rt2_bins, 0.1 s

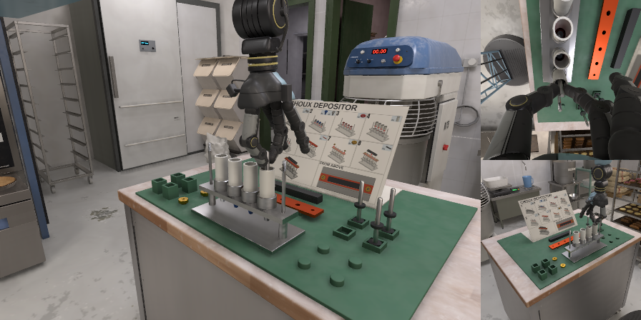R 529 60 1101, 7 -1 -100, 98 -19 7, 4, tips 0 -14 175, 30 97 176, 0 13 177, -30 99 175. Camera -15 -260 1277, 78 56 -28, 58 -82 -2

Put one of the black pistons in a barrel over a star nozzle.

0 128 128 128 128 128 128 250 128 122 130 128 128 128 128 137 131 128 128 128
